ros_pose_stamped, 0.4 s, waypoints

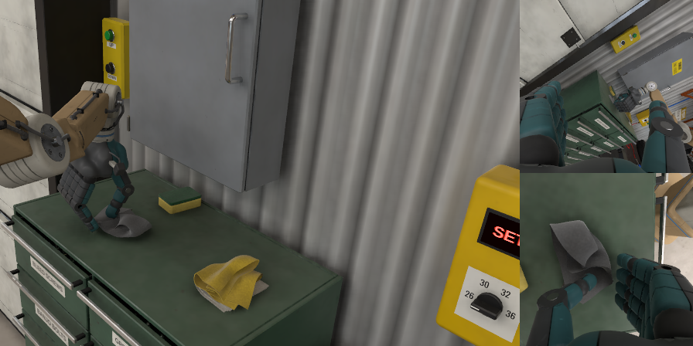R 601 -393 39, -3 4 -100, -57 82 5, 36, tips 0 -32 180, 43 29 183, 14 29 183, -14 29 183, -43 29 183. L 646 133 100, 42 -91 -3, -44 -23 87, 156, tips 0 96 180, 43 -93 184, 14 -93 184, -14 -93 184, -43 -93 184. Camera -474 -667 634, 91 -8 -40, -4 -99 9
right_pose: {position: {x: 0.6009, y: -0.3927, z: 0.0385}, orientation: {x: 0.302, y: -0.953, z: -0.025, w: 0.009}}
right_gripper: {position: 0.0356}
right_thumb: {thumb_x: 0.0000, thumb_y: -0.0322, thumb_z: 0.1803}
right_index: {index_x: 0.0427, index_y: 0.0292, index_z: 0.1835}
right_middle: {middle_x: 0.0142, middle_y: 0.0292, middle_z: 0.1835}
right_ring: {ring_x: -0.0142, ring_y: 0.0292, ring_z: 0.1835}
right_little: {little_x: -0.0427, little_y: 0.0292, little_z: 0.1835}
left_pose: {position: {x: 0.6465, y: 0.1331, z: 0.1000}, orientation: {x: 0.717, y: -0.032, z: 0.321, w: 0.618}}
left_gripper: {position: 0.1564}
left_thumb: {thumb_x: 0.0000, thumb_y: 0.0965, thumb_z: 0.1803}
left_index: {index_x: 0.0427, index_y: -0.0930, index_z: 0.1836}
left_middle: {middle_x: 0.0142, middle_y: -0.0930, middle_z: 0.1836}
left_ring: {ring_x: -0.0142, ring_y: -0.0930, ring_z: 0.1836}
left_little: {little_x: -0.0427, little_y: -0.0930, little_z: 0.1836}

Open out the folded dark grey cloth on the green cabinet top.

right_pose: {position: {x: 0.6012, y: -0.3934, z: 0.0274}, orientation: {x: 0.297, y: -0.955, z: -0.023, w: 0.008}}
right_gripper: {position: 0.0360}
right_thumb: {thumb_x: 0.0000, thumb_y: -0.0325, thumb_z: 0.1803}
right_index: {index_x: 0.0427, index_y: 0.0277, index_z: 0.1837}
right_middle: {middle_x: 0.0142, middle_y: 0.0277, middle_z: 0.1837}
right_ring: {ring_x: -0.0142, ring_y: 0.0277, ring_z: 0.1837}
right_little: {little_x: -0.0427, little_y: 0.0277, little_z: 0.1837}
left_pose: {position: {x: 0.6465, y: 0.1327, z: 0.0998}, orientation: {x: 0.717, y: -0.032, z: 0.321, w: 0.618}}
left_thumb: {thumb_x: 0.0000, thumb_y: 0.0954, thumb_z: 0.1802}
left_index: {index_x: 0.0427, index_y: -0.0920, index_z: 0.1835}
left_middle: {middle_x: 0.0142, middle_y: -0.0920, middle_z: 0.1835}
left_ring: {ring_x: -0.0142, ring_y: -0.0920, ring_z: 0.1835}
left_little: {little_x: -0.0427, little_y: -0.0920, little_z: 0.1835}
